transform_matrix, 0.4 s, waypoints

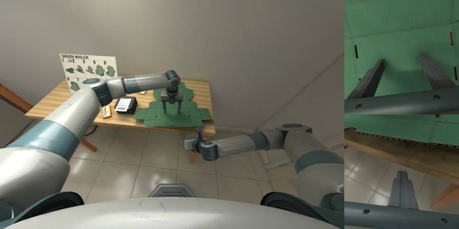R 473 -74 791, 62 34 -71, 22 -94 -26, 0. L 628 1 861, 0 0 -100, 0 -100 0, 80. Base. Head 0 52. Camera 131 -1 1468, 61 0 -79, 0 -100 0
right matrix: 0.754 0.224 0.617 0.473 -0.001 -0.940 0.341 -0.074 0.656 -0.258 -0.709 0.791; gripper: 0.000
left matrix: 1.000 0.001 0.002 0.628 0.001 -1.000 0.002 0.001 0.002 -0.002 -1.000 0.861; gripper: 0.080
base: 0.000 0.000 0.000
head: 0.001 0.907

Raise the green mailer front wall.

right matrix: 0.754 0.224 0.617 0.472 -0.001 -0.940 0.342 -0.074 0.656 -0.258 -0.709 0.791
left matrix: 1.000 0.000 0.002 0.626 0.000 -1.000 0.002 0.001 0.002 -0.002 -1.000 0.833
head: -0.001 0.907
